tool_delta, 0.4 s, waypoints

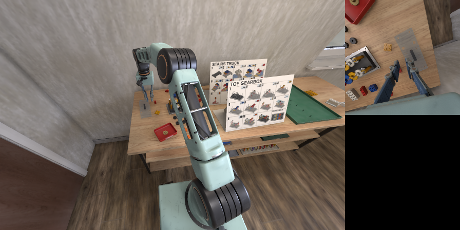R -161 511 618, 0 100 -1, -100 0 -6, 22. Base. Head -8 48. Camera 604, 0 74 67, 100 0 0

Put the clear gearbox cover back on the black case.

R500545532500500478500 E501499
